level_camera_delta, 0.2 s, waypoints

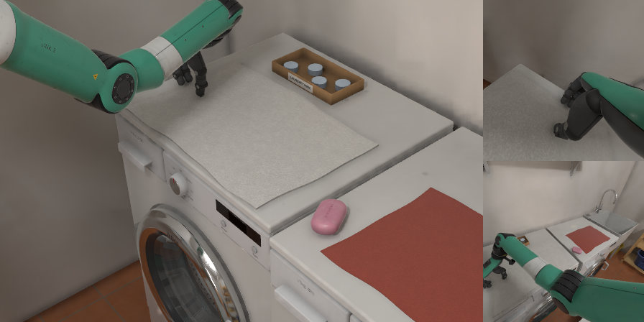R -161 939 1577, 0 100 0, -60 0 80, 52, tips 22 21 153, 30 94 155, 6 94 154. Camera 962, -2 60 80, 100 4 0

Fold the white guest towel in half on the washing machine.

R500502499500500500497t500503500i500498500m500498500
